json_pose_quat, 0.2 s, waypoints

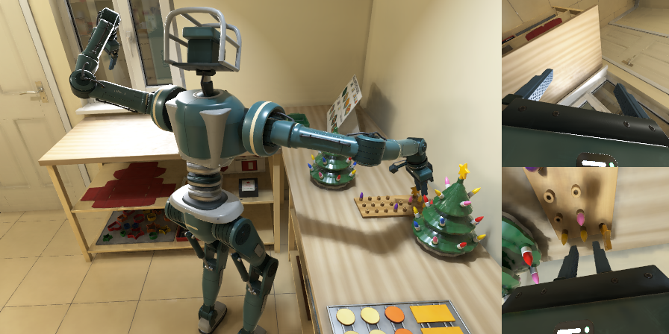R 414 -686 78, 21 -26 -94, 78 62 0, 26. L 83 632 538, 5 64 -77, -2 77 64, 110. Base. Camera -808 -734 835, 71 49 -51, 54 -84 -5
{"right": {"position": [0.414, -0.686, 0.078], "rotation": [0.155, 0.429, 0.887, -0.073], "gripper": 0.026}, "left": {"position": [0.083, 0.632, 0.538], "rotation": [0.026, -0.002, 0.940, 0.341], "gripper": 0.110}, "base": [0.000, 0.000, 0.000]}

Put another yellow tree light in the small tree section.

{"right": {"position": [0.414, -0.687, 0.070], "rotation": [0.158, 0.430, 0.886, -0.074]}}
